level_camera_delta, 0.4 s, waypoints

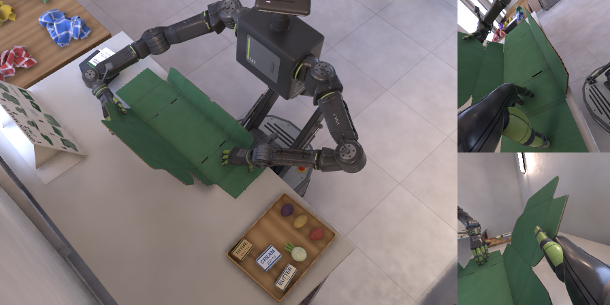R -350 1601 1077, 79 56 -25, -3 -38 -93, 30, tips 54 105 74, 28 146 91, 4 154 102, -18 145 97, -40 123 85. L 64 1708 934, -1 100 0, 84 1 -54, 93, tips 17 -2 126, 21 -103 125, 6 -117 123, -12 -99 121, -28 -98 106. Base. Camera 2506, 1 87 50, 100 -1 0

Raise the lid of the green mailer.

R500500499500500501498t499500500i499497506m500499500r500500500 L510512490498500495446t499473498i500521503m498526503r500500500l500499500
